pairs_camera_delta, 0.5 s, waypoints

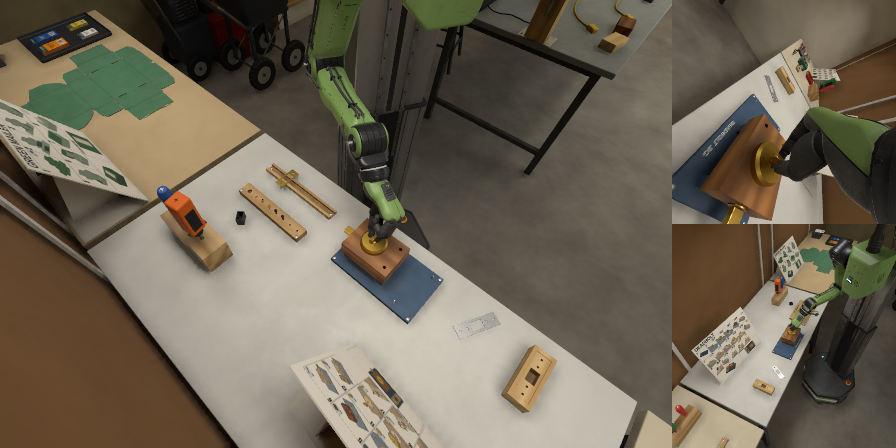R 95 27 802, -30 77 57, 71 58 -41, 0, tips 15 36 124, 16 55 126, 6 43 67, -10 42 59. Base. Camera 806, 1 -54 -84

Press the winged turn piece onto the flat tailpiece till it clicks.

position x=+0 y=-3 z=-4 rotation rx=+0.0 ry=+0.2 rz=+0.1 thumb thumb_x=+1 thumb_y=+8 thumb_z=-3 index index_x=+1 index_y=-8 index_z=-3 middle middle_x=+0 middle_y=+0 middle_z=+0 ring ring_x=+0 ring_y=+0 ring_z=+0 | base forward=+0 left=+0 turn_left=+0.1
